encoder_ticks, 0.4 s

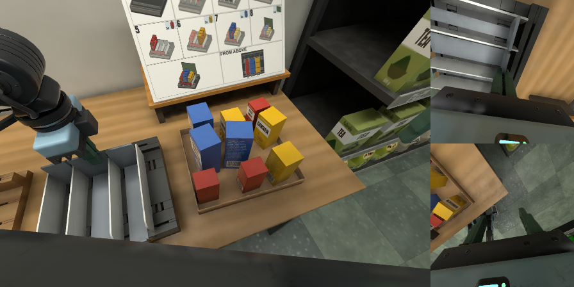R joints 132 70 -81 119 105 -106 52, 411 -341 1033, 0 0 -100, -1 -100 0, 70. L joints 143 66 -111 133 -81 85 -1, 378 280 938, 0 0 -100, 91 41 0, 3. Torso joints 382. Base. Camera 195 6 1274, 58 5 -81, 8 -100 0
3546,2842,1126,3404,3237,843,2641,70,3678,2796,786,3557,1121,3012,2038,3,382,0,0,2048

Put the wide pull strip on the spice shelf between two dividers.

3546,2842,1126,3404,3238,843,2641,70,3678,2796,787,3557,1122,3012,2038,24,382,0,0,2048
